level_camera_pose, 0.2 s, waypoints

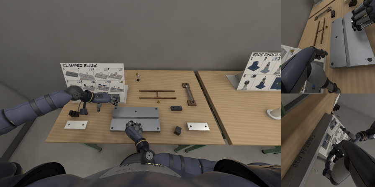R -34 608 232, 17 31 94, -98 -3 19, 0, tips 18 35 106, 19 55 108, 6 44 67, -10 42 60, -22 41 54. L -213 580 317, 0 100 0, -91 0 -41, 96, tips 15 12 123, 21 -106 124, 4 -106 125, -13 -107 122, -28 -104 102. Base. Camera 683, 0 80 59, 100 0 0
R491652308517531594402497519000t500500500i500500500m500500500r500500500l500500500 L447645329500600500409500459096t500500500i500500500m500500500r500500500l500500500 B500500500

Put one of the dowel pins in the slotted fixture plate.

R491653308518532593402499519000t500502499i500497498l501500500
